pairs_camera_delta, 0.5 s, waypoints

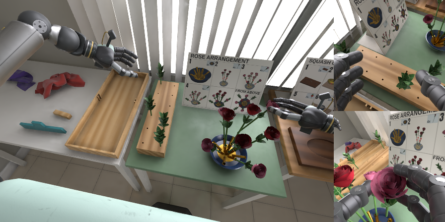R 421 -15 615, -71 -36 60, 70 -30 65, 43, tips 0 -29 145, 23 15 146, 0 32 146, -23 15 147. L -139 -178 639, 79 22 58, 22 78 -59, 74, tips 0 47 145, 23 -45 147, 0 -45 147, -23 -45 146. Base. Camera 739, 0 -60 -80

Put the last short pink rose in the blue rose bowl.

R: position x=+18 y=+49 z=-12 rotation rx=-3.5 ry=+0.9 rz=+6.7 grip=-15 thumb thumb_x=+0 thumb_y=+9 thumb_z=-2 index index_x=+0 index_y=-3 index_z=+0 middle middle_x=+0 middle_y=-5 middle_z=-1 ring ring_x=+0 ring_y=-5 ring_z=-2 | L: position x=+0 y=+0 z=+0 grip=-1 thumb thumb_x=+0 thumb_y=+0 thumb_z=+0 index index_x=+0 index_y=+0 index_z=+0 middle middle_x=+0 middle_y=+0 middle_z=+0 ring ring_x=+0 ring_y=-1 ring_z=+0 | base forward=+0 left=+0 turn_left=+0.0
